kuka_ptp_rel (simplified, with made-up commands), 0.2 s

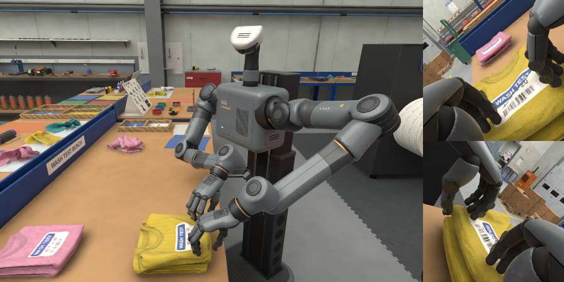R joints 36 3 -78 104 -15 -93 75, 407 189 76, 23 5 -97, 94 23 24, 30, tips 17 26 123, 26 73 124, 6 73 125, -15 70 121. L joints 17 107 -58 127 11 -2 70, 474 299 76, 15 -9 -98, -84 52 -17, 33, tips 17 -23 124, 26 -72 125, 6 -72 124, -15 -72 121. Torso joints 650. Base. Camera 810 781 606, -55 -76 -35, -81 58 1

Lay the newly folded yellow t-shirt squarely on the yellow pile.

R: PTP_REL {A1 0.98, A2 -0.37, A3 0.81, A4 1.29, A5 0.92, A6 -1.73, A7 -0.77}
R: GRIP(35.7)
R: SET_thumb({thumb_x 0.0, thumb_y -3.5, thumb_z 0.9})
R: SET_index({index_x -0.2, index_y -0.1, index_z 1.0})
R: SET_ring({ring_x 0.1, ring_y 2.9, ring_z 0.0})
L: PTP_REL {A1 2.91, A2 2.57, A3 -1.54, A4 2.25, A5 6.73, A6 -0.09, A7 -4.87}
L: GRIP(35.3)
L: SET_middle({middle_x 0.0, middle_y -1.4, middle_z 0.0})
L: SET_ring({ring_x 0.0, ring_y -1.6, ring_z 0.0})
